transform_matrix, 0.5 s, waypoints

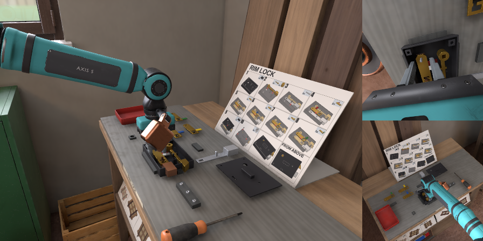R 686 -4 43, 0 0 -100, 100 4 0, 36. Camera 464 -708 478, 37 84 -41, 92 -40 0
matrix: -0.035 0.999 -0.003 0.686 0.999 0.035 -0.002 -0.004 -0.002 -0.003 -1.000 0.043; gripper: 0.036

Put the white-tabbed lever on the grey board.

matrix: -0.035 0.999 -0.004 0.686 0.999 0.035 -0.002 -0.004 -0.002 -0.004 -1.000 0.042; gripper: 0.024
